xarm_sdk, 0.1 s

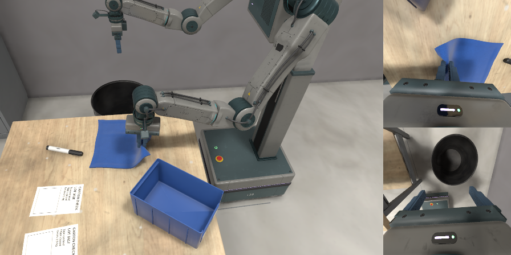R 724 -241 902, 0 0 -100, 0 -100 0, 110. L 650 382 868, 9 0 -100, 99 -11 9, 8. Camera 647 1049 1660, -17 -67 -73, -98 17 8
right.set_servo_cartesian([723.6, -240.8, 901.6, 179.9, 0.1, 0.0])
right.set_gripper_position(850)
left.set_servo_cartesian([649.8, 382.1, 868.0, 174.8, -0.6, 83.7])
left.set_gripper_position(61)

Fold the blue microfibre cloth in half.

right.set_servo_cartesian([723.6, -240.3, 901.5, 179.9, 0.1, 0.0])
left.set_servo_cartesian([650.0, 382.5, 867.9, 174.7, -0.6, 83.7])
left.set_gripper_position(63)
